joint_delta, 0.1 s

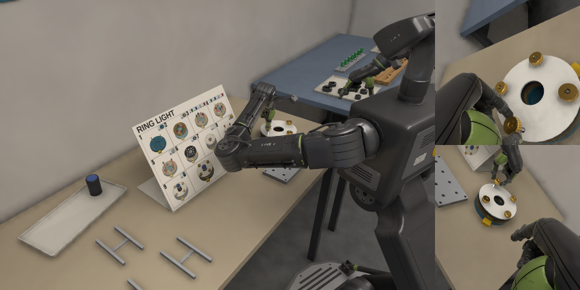R joints 89 85 -66 137 102 -68 10, 328 -230 1040, 0 2 -100, 71 71 1, 72, tips 15 -12 123, 15 105 124, 7 44 75, -10 40 67, -21 39 59. L joints 65 34 -62 104 62 -72 17, 503 53 926, 0 0 -100, -69 72 0, 10, tips 15 -29 124, 15 -64 126, 7 -44 64, -10 -42 57, -22 -41 52. Torso joints 384. Base. Camera -379 850 1614, 71 -44 -55, -54 -84 -2

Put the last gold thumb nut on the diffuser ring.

R500500500500500500500501t501500500i500500501m500500500r500500500l500500500 L497502500501499503500490t500493498i501507498m500500500r500500500l500500500 B500500500
